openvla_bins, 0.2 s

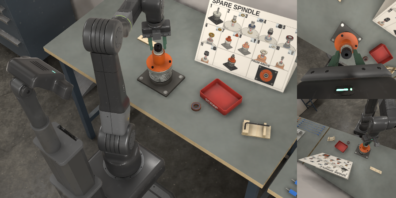R 39 -217 1627, 9 62 78, 100 -8 -5, 43. Base. Camera 1349, -9 -62 -78

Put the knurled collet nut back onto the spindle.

128 128 128 128 128 128 111 128 128 128
